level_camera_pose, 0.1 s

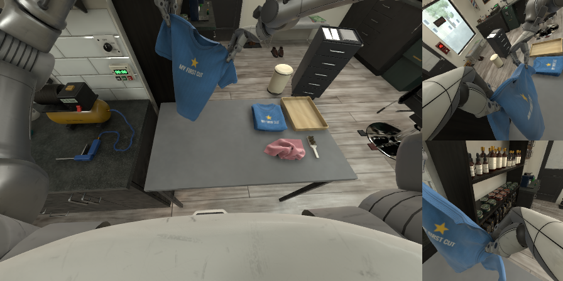R 72 316 619, -53 83 -18, -31 0 95, 0, tips 17 42 136, 24 56 136, 6 55 137, -12 52 132. L -137 182 593, 0 100 0, -64 0 -76, 0, tips 17 -44 135, 24 -56 136, 8 -55 136, -11 -52 132. Base. Camera 681, 0 84 54, 100 0 0
R518579405447583482469500595000t500500500i500500500m500500500r500500500 L466546398500600500436500424000t500500500i500500500m500500500r500500500 B500500500

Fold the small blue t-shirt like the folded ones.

R519574407457589486469500595000t503528489i498485494m499489494 L464547400501600500446500416000t503474489i498516494m498509496r500499500
